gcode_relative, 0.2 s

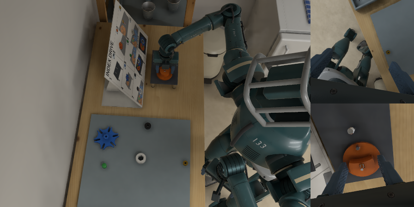R 230 -491 82, 0 0 -100, -92 38 0, 58. L 273 116 289, 0 0 -100, 50 -87 0, 110. Base. Camera 606 315 1460, -18 -42 -89, -94 34 3

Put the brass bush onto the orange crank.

T1 G91 G1 X4.8 Y6.7 Z19.5 A0.0 B0.1 C0.5 S60.7
